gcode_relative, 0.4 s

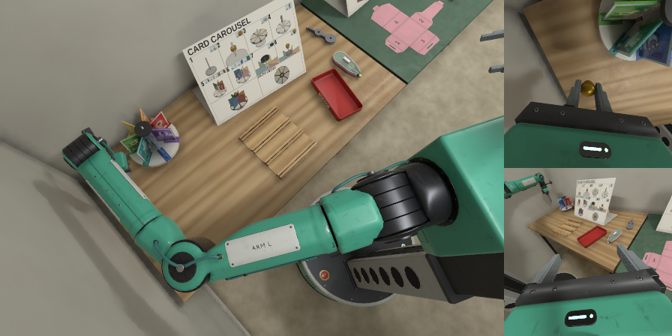R 400 -342 1038, 35 87 -35, 92 -39 -5, 110. L 424 818 902, 1 0 -100, -2 -100 0, 26. Base. Camera 44 526 1767, 31 -10 -95, -32 -95 0

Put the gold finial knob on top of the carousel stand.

T2 G91 G1 X33.4 Y-22.1 Z21.2 A-0.2 B0.3 C15.7 S0.0
